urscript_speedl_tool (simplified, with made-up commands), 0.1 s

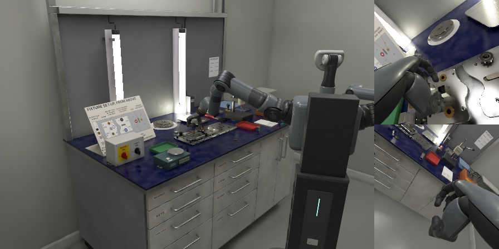R 895 558 1804, 0 100 0, -66 0 75, 10, tips 17 28 108, 26 65 109, 6 44 75, -13 40 67. L 49 666 1895, 2 100 3, 86 0 -51, 10, tips 17 -27 108, 26 -65 109, 6 -44 75, -13 -40 67. Base. Camera 733, 0 32 95, 100 0 0

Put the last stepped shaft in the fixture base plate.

right: speedl(in_tool([0.000, 0.000, 0.000, 0.00, 0.00, 0.00]), a=5)
right: rq_move(228)
right: set_thumb([0.000, 0.000, 0.000])
right: set_index([0.000, 0.000, 0.000])
right: set_middle([0.000, 0.000, 0.000])
right: set_ring([0.000, 0.000, 0.000])
left: speedl(in_tool([0.000, 0.000, 0.000, 0.00, 0.00, 0.00]), a=5)
left: rq_move(221)
left: set_thumb([0.003, 0.017, 0.041])
left: set_index([0.002, -0.049, 0.050])
left: set_middle([0.000, 0.000, 0.039])
left: set_ring([0.000, 0.000, 0.000])
set_base([0.000, 0.000, 0.00])
